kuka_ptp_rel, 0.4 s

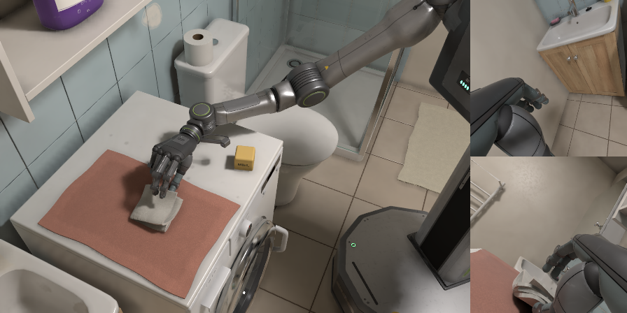R joints 44 16 43 106 -45 -92, 891 -172 58, 54 54 -64, 46 45 77, 52, tips 18 21 148, 28 91 149, 7 91 149, -12 48 78, -25 47 71. L joints 31 50 98 46 -88 14, 688 496 165, 0 0 -100, -100 0 0, 114, tips 18 13 147, 25 -124 148, 5 -124 149, -15 -125 145, -33 -123 122. Torso joints 761. Camera 957 555 992, -22 -63 -75, -95 33 1

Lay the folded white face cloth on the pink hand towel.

R: PTP_REL {A1 -3.65, A2 1.59, A3 7.88, A4 -4.20, A5 -0.12, A6 7.08}
